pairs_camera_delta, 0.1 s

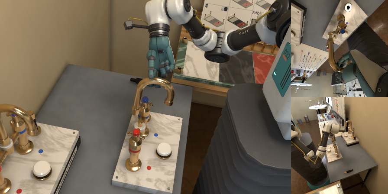R 18 -51 915, -18 73 -66, 26 68 69, 16, tips 12 31 124, 22 62 125, 4 63 125, -10 43 56, -22 42 51. Base. Camera 938, 8 -72 -69

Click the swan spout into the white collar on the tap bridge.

position x=+5 y=+16 z=+5 rotation rx=+0.0 ry=+0.0 rz=-0.1 grip=-15 thumb thumb_x=+5 thumb_y=+33 thumb_z=-15 index index_x=-1 index_y=-19 index_z=-7 middle middle_x=+0 middle_y=-18 middle_z=-9 ring ring_x=+0 ring_y=-1 ring_z=+0 little little_x=+0 little_y=+0 little_z=+0 | base forward=+0 left=+0 turn_left=+0.0
